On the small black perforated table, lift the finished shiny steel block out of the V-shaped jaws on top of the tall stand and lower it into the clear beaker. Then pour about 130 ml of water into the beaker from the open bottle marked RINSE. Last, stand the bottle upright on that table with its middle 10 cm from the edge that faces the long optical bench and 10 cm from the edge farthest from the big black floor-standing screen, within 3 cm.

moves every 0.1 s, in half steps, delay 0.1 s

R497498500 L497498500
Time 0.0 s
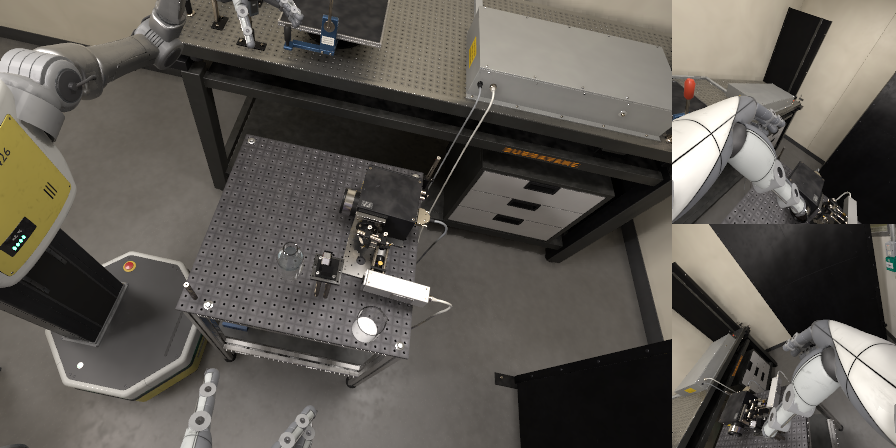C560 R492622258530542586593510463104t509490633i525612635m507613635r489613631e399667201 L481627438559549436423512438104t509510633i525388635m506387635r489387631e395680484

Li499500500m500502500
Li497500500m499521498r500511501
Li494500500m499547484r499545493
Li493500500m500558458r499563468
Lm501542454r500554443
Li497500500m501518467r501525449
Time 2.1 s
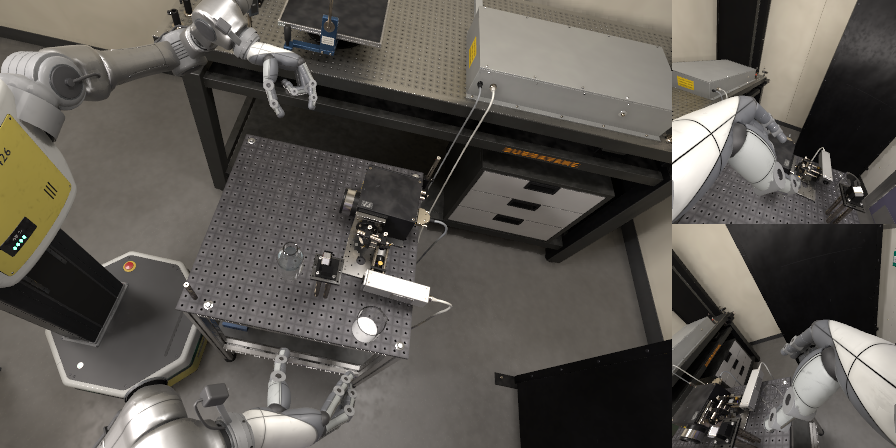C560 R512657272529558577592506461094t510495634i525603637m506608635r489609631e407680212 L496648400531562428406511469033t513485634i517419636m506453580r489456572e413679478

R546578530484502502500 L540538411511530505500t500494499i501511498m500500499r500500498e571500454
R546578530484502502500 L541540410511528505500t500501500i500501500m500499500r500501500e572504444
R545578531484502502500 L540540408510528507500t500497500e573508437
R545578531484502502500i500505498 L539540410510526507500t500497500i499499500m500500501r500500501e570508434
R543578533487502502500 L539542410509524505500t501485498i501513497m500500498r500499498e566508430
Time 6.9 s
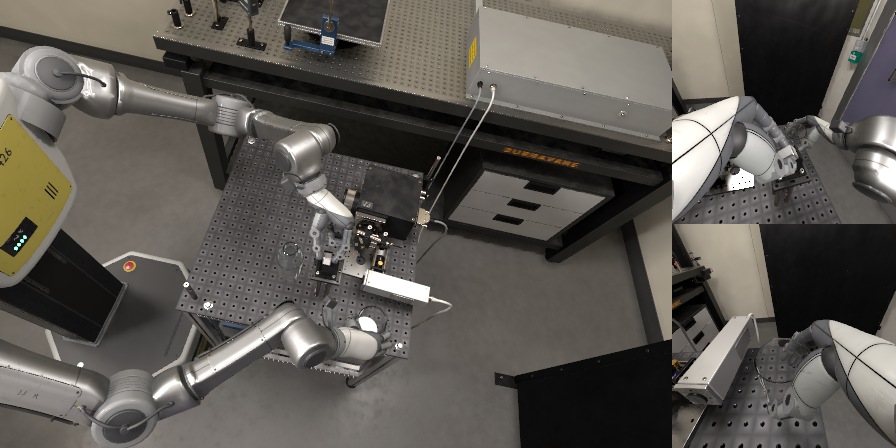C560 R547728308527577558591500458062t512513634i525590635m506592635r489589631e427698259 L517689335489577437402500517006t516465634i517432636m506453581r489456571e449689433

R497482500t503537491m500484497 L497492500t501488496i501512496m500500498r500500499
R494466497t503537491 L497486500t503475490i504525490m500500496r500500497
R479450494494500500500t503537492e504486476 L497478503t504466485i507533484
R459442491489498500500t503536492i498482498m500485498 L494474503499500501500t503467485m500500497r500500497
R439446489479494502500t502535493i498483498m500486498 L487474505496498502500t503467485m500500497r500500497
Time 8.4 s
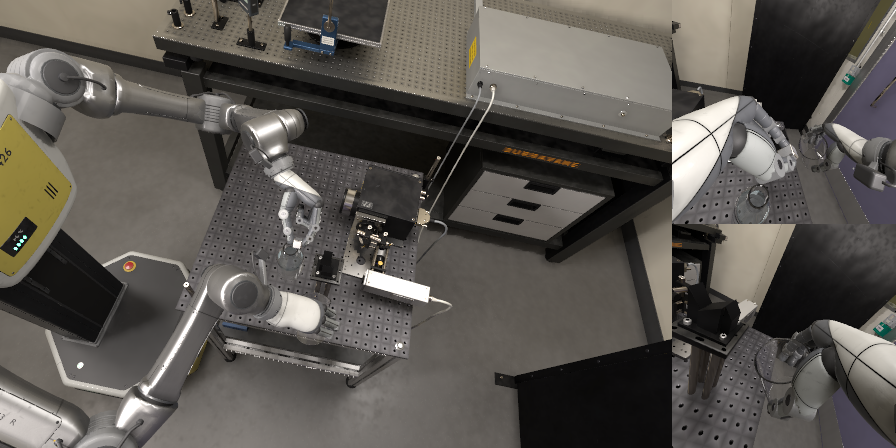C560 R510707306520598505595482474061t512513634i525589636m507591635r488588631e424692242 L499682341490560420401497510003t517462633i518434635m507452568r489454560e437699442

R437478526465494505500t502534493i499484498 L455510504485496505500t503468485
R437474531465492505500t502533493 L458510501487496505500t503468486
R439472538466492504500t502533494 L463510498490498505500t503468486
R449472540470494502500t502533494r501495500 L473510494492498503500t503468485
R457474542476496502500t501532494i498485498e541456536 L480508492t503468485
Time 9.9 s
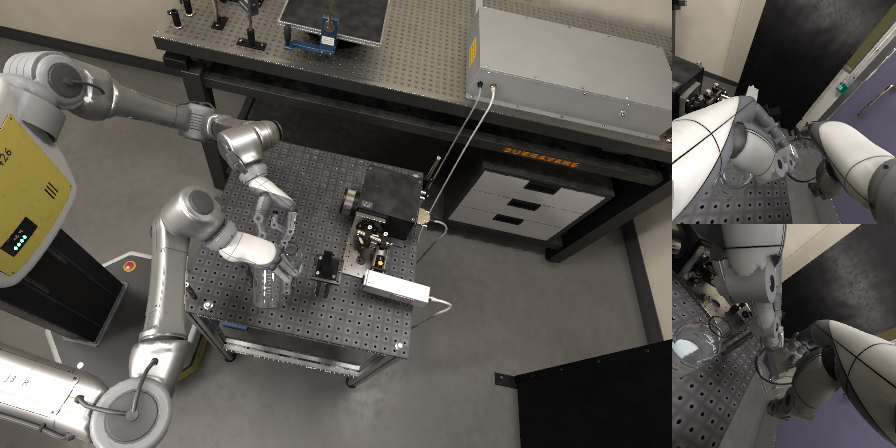C560 R487696321518591464597478491062t512512634i525589635m507591635r489588632e444661253 L487687339491547412401492506004t517462634i518434635m507452567r489454560e423710444

Rt502534493i498484498m499487498 L497510477t503468486i505532484
Rt502534493 L496512472t503468486
Rt502534493 L495510473t503468485
Rt501534493i499484498m500487498 L497508477t503468485e501512476
Rt501534493 L498508482t503468486e499512480
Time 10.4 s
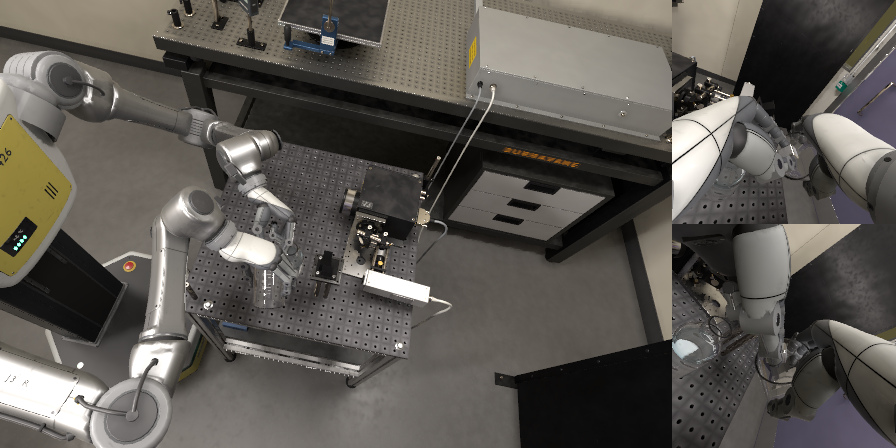C560 R487696321518591464597478491061t512513634i525589635m506591635r489588632e444661253 L486690334490547412401492507004t516462634i518434635m507452567r489454560e423712440

Rt501533493 Lt503469486
Rt501533493 Lt503468486
Rt501533493i498485498 Lt503468485i505532484
Rt501533494 Lt503468485
Rt501532494 Lt502477491i503524490
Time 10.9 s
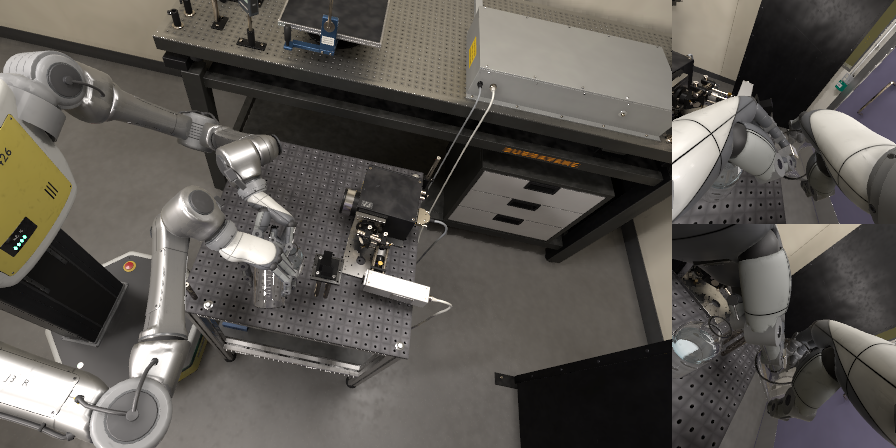C560 R487696321518591464597478491061t512513634i525589635m506591635r489588632e444661253 L486691332491547412401492506004t516462634i517434635m507452567r489454560e423713438

Rt501532494 L497498497t500493498i502507498
Rt501531494i499486498m500488498 Lt500501500i501500500
Rt501531494 Li501499500
Rt501530494
Rt501530495 Lt500500499i501499500
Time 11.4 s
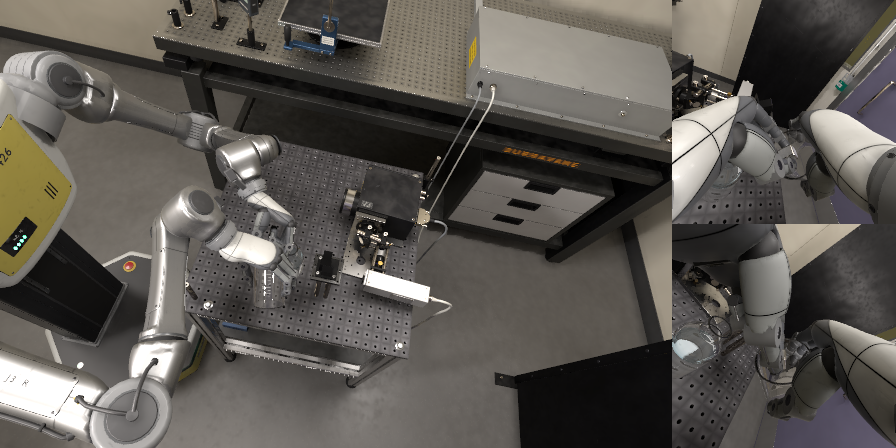C560 R487696321518591464597478491061t512512634i525589635m506591635r489588632e444661253 L486691332491547412401492506007t516465634i517432635m507452567r489454560e423713437

Rt501530495 Lt500502500i501498500
Rt501530495 Li501497500
Rt501530495 L497496500
R496496499t501531494i499486499 L497494506
Rt501532494 L497490511
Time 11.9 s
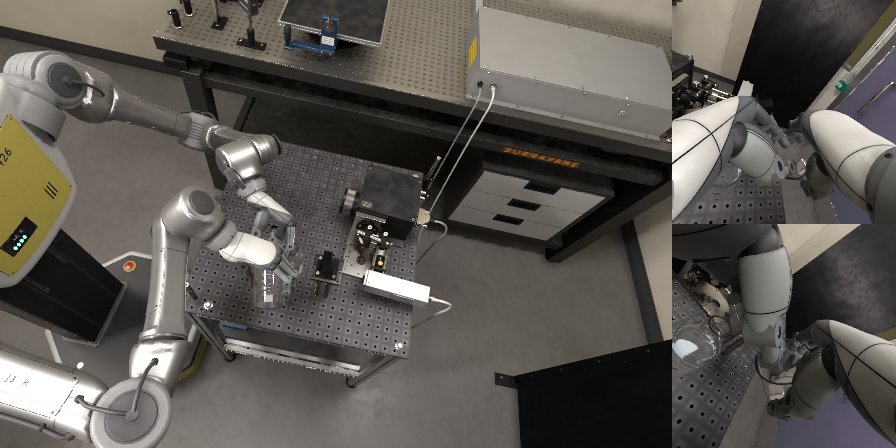C560 R487696321518591464597478491062t512512634i525589635m506591635r489588632e444661253 L486690332491547412401492506010t516466634i519430635m507452567r489454560e423713438

Rt501532494 L498486520
R497498500501500499500t501533493i498485498 L497484527t500502500i499500500m500501504r500501503
R492500506507502498500t501533493m500487498 L497482533499498499500i498501500m500502507r500501506
R483500512516506498500t501533493e499506499 L495482537499496499500m500501509r500501506
R478500515524508495500t501533494e498498496 L494490544500494497500t500501500m500500507r500501506
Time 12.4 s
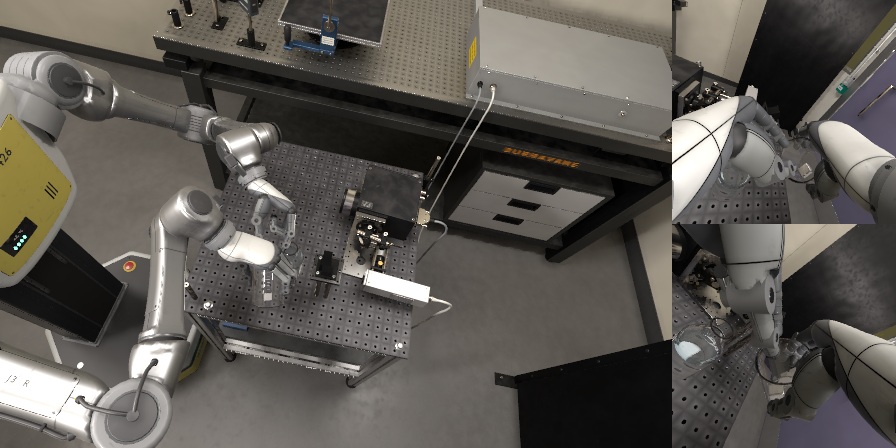C560 R486696322518593467597477489061t512512634i525589635m506591635r489588632e444661253 L486687339492546412400493505011t516468634i517429635m507453573r489455565e422711443

R476500516528510494500t501533494e497498489 L494500550500490497500m500500505r500501505
R478502515530512495500t501532494m500488498e497496486 L494512550500486497500r500501504
R479502513532512495500t500532494i499486499e497492486 L496524551497484497500m500500502r500501502
R481502512532512495500t500531494e495496482 L497532547497482497500m500499502
R482502510532512495500t500531494e490516482 L497538544498480496500
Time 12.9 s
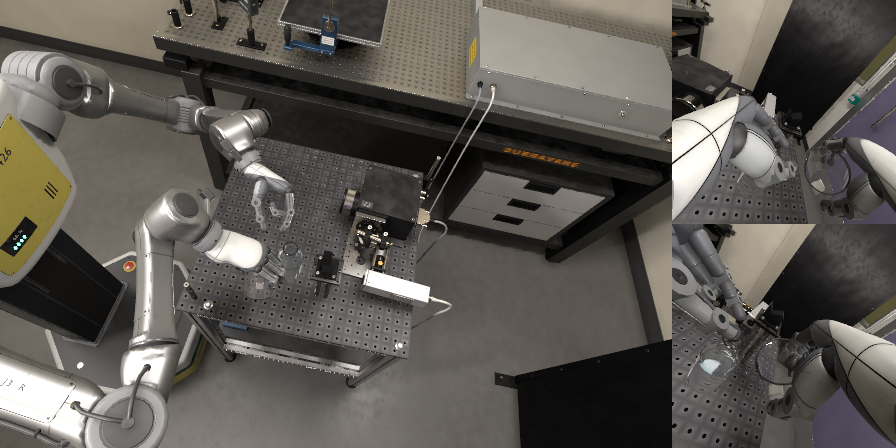C560 R481698327521597491594477473061t512512634i525589636m506591635r489588632e443661251 L486690353503545411400495494011t515469634i517429635m507454579r489456571e412712451

R482502510532510495500t500530494e485530486 L497542538498480496500
R482502510531512496500t500530494 L498544534498480496500
R482502510531512493500t500531494 L499548530498480496500
R482504510531512493500t500530494 L499550527498482496500e439528483
R479504510532510495500t500530494 L501552523498484496500e443528479
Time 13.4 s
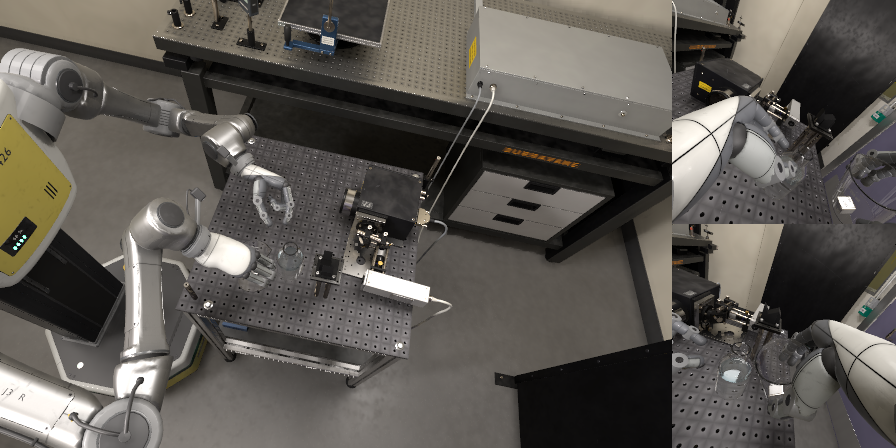C560 R477699332526595517589483458061t512512634i525589636m507591635r489588632e439669247 L487702363521544412403498476012t515469634i517430635m507453580r489457571e394718452

R481504512532510495500t500530494 L503552517500484497500
R481506512531512493500t500530494 L504550507500488497500
R479506513531512493500t500530494 L506544500499492499500
R476506516531512493500t500530495i498487498e476546499 L507536493
R476506516530510495500t500530495e476542502 L505524489
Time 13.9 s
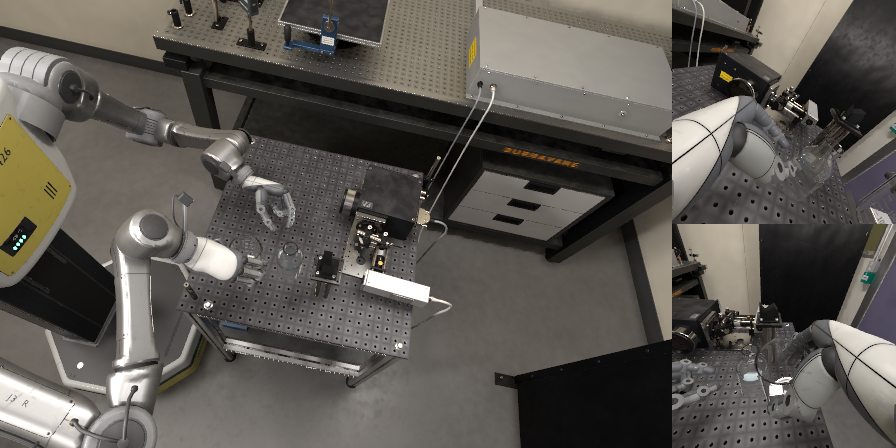C560 R472700336534585540583493445061t512512634i525589636m507591635r489588632e433681246 L489715366530542414406500467012t515469634i517430635m507453580r489457571e383724448

R479506516523508497500t500530495e482534505 L504514487
R483504512516506498500t500530495 L501508487
R489502506t500530495 L500502492
R496498502504500498500t500531494
R497498500t500532494i499486499
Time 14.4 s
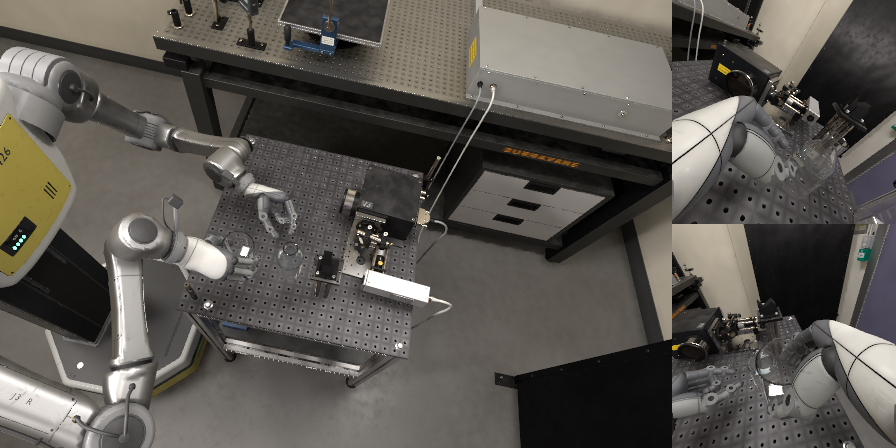C560 R469701340538577551580500440062t512512634i525588635m506591635r489588632e429689248 L490718363530542414406500466012t515469634i517430635m507453580r489457571e383726445

Rt500532494
Rt500533494i499485499r500495499 L499498499
Rt500533493i499485498 Lt499506502i500493502m499500505r500500502
Rt500533494 Lt497518503i500480503m499496523r500501517
Rt500533494 Lt495529501i503468501m498473546r498485545
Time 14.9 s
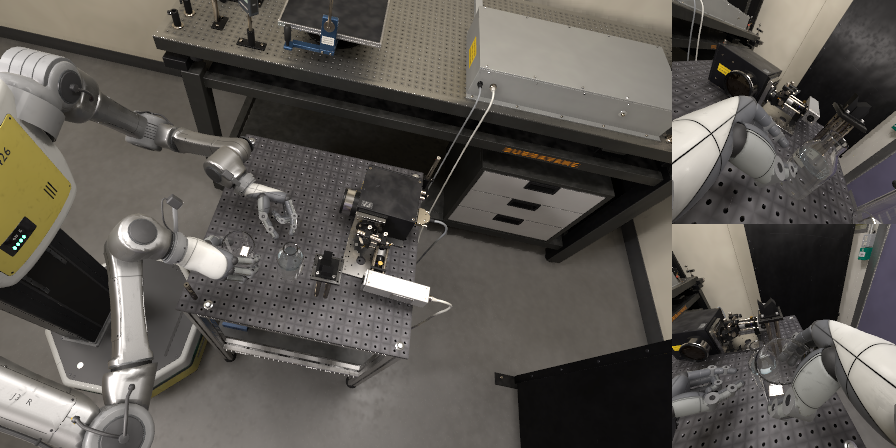C560 R469701340538577551580500440061t512512634i525588636m506591635r489588631e428690247 L490718363530542414406500466017t515472635i517425637m507453584r489457573e383726445

Rt500533493 Lt495533498i506469498m499449547r498453556
Rt500533493 Lt496525496i506478496m500442529r499436541
Rt500533493 Li505490498m502461509r501447515
Rt500533493 Lm501481501r502476500
Rt500533494 Li502497499m501493500r501489498
